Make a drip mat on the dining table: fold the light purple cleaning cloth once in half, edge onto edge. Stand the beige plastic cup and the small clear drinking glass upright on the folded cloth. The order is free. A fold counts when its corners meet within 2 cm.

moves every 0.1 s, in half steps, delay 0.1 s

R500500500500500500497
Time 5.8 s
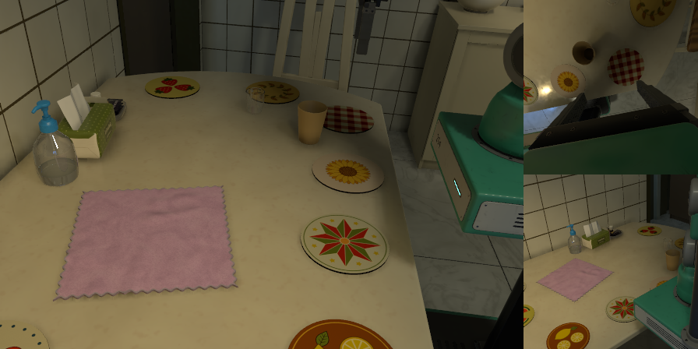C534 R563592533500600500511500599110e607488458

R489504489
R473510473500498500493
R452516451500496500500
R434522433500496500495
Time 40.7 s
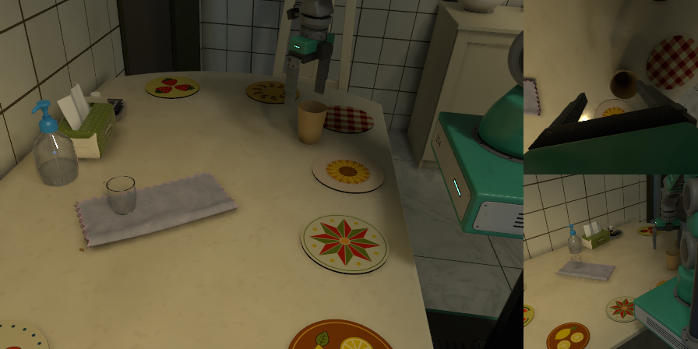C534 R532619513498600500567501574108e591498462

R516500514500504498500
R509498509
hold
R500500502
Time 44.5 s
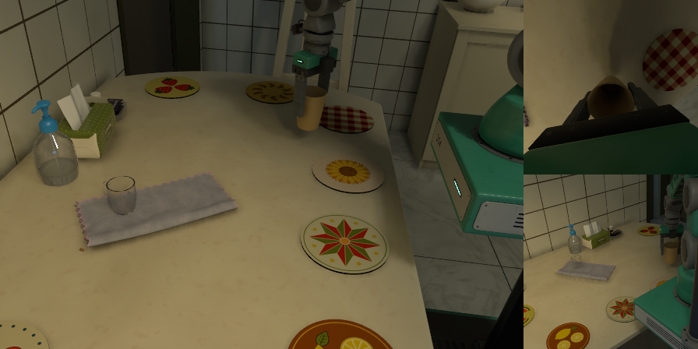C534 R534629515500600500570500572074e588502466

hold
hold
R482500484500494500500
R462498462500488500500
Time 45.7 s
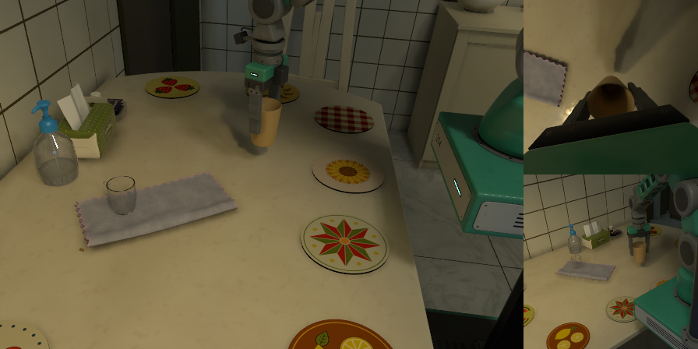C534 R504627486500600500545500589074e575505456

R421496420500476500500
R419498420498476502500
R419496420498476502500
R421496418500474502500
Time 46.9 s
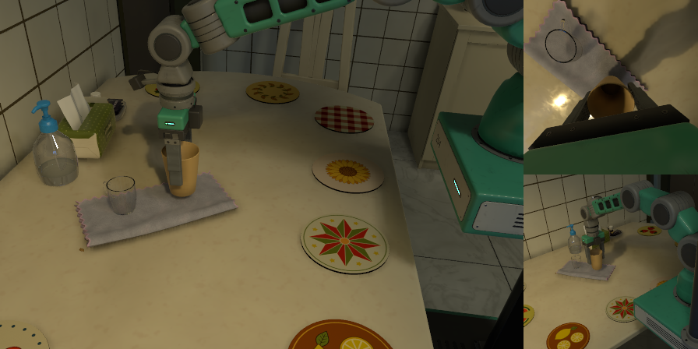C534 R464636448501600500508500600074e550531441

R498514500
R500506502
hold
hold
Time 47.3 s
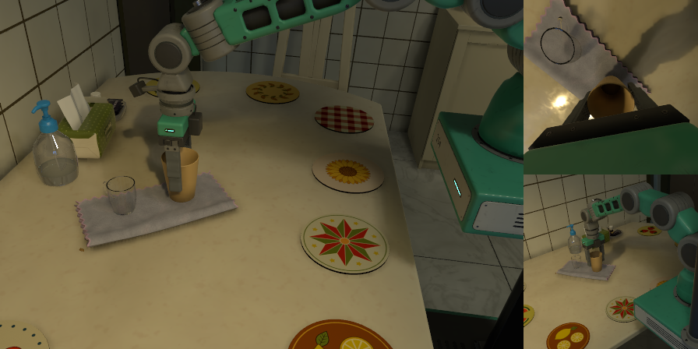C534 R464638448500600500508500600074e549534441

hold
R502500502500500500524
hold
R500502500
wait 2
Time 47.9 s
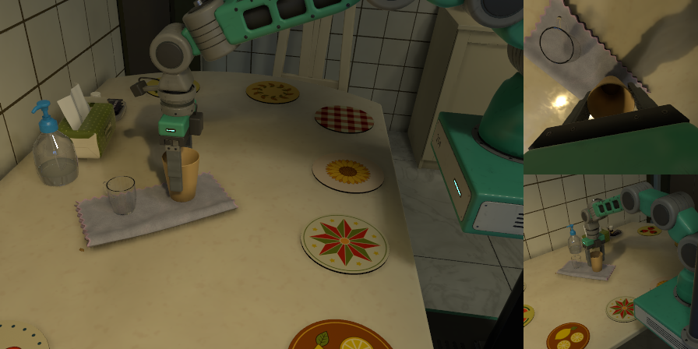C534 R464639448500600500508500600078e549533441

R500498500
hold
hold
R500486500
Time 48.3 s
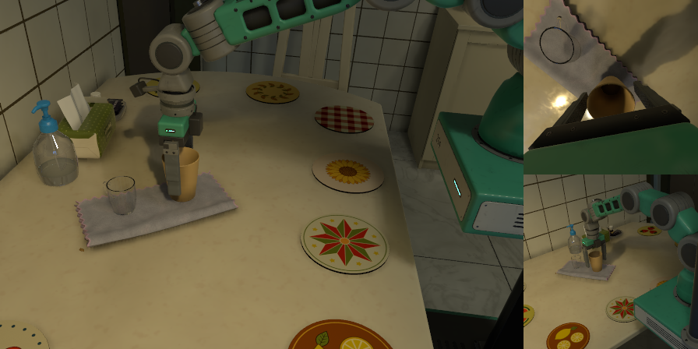C534 R464639448500600500508500600098e549533441

R500460500
R500430500
R502410500
R512398501500500500503
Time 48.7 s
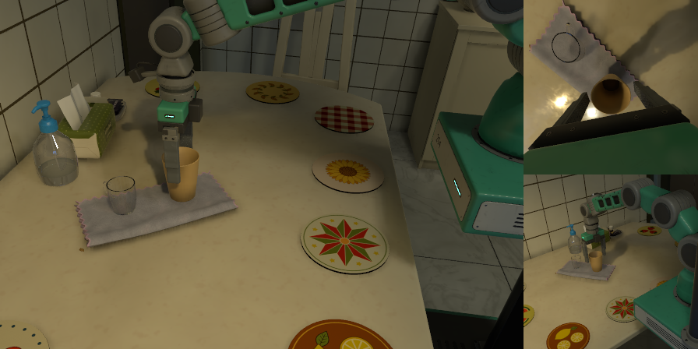C534 R464629448500600500508500600098e551529441

R526398499
R544408497500500498510
R560422496
R560438496
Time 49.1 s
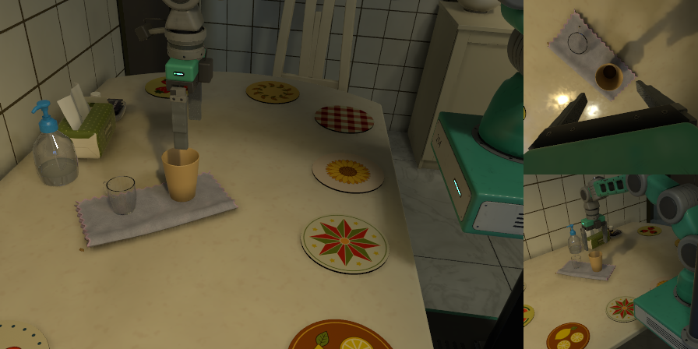C534 R471609447499600500508500600108e558516440

R546458497
R526478499
R514490500
hold
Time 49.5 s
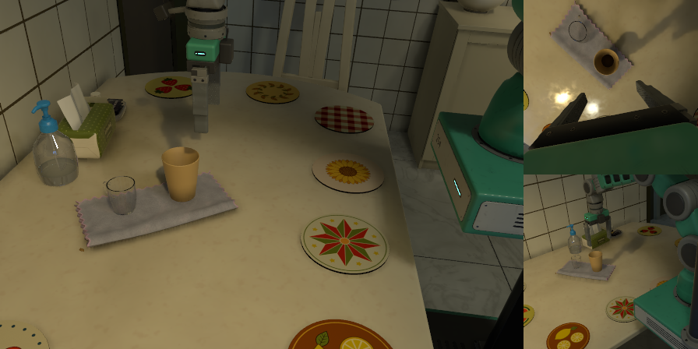C534 R479602447500600500508500600108e567506439

R502498500
hold
hold
hold
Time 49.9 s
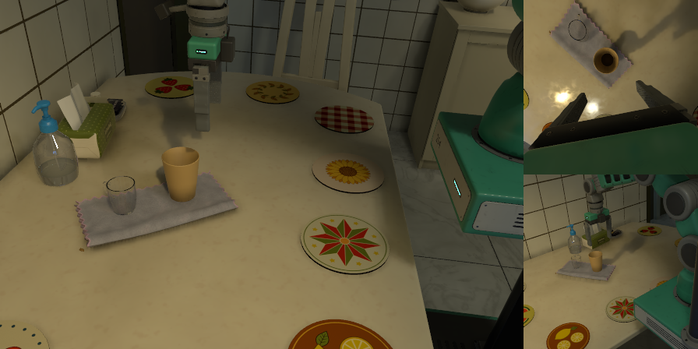C534 R479601447500600500508500600108e568505439

hold
hold
hold
hold
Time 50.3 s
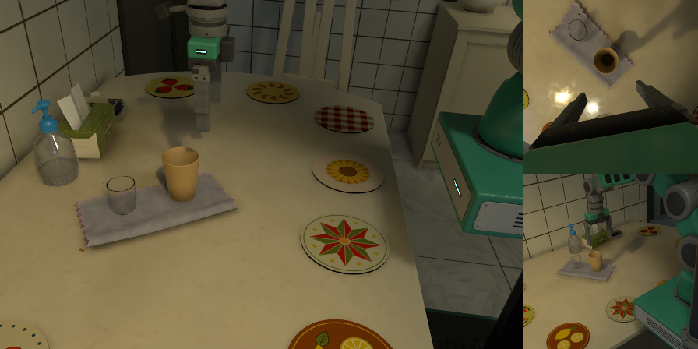C534 R479601447500600500508500600108e568505439

hold
hold
hold
hold
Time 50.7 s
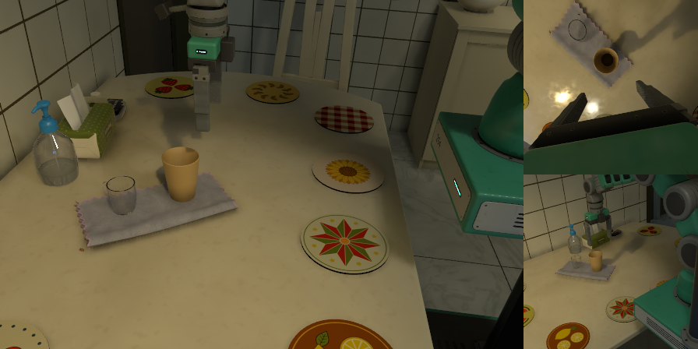C534 R479601447500600500508500600108e568505439

done
